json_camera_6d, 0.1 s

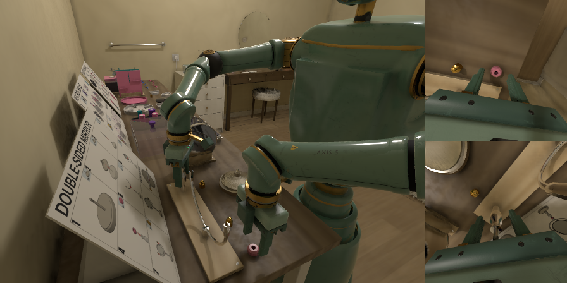R -92 105 663, -2 89 46, -19 45 -88, 55. L 96 219 493, -1 89 46, 42 42 -80, 50. Camera 459, 2 -89 -45
{"right": {"position": [-0.092, 0.105, 0.663], "rotation": [0.982, 0.101, -0.161, -0.189, 0.446, -0.875], "gripper": 0.055}, "left": {"position": [0.096, 0.219, 0.493], "rotation": [0.905, -0.186, 0.382, 0.424, 0.419, -0.803], "gripper": 0.050}}

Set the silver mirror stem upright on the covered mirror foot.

{"right": {"position": [-0.092, 0.109, 0.664], "rotation": [0.983, 0.097, -0.153, -0.181, 0.447, -0.876], "gripper": 0.015}, "left": {"position": [0.096, 0.219, 0.493], "rotation": [0.905, -0.186, 0.382, 0.424, 0.419, -0.803], "gripper": 0.050}}
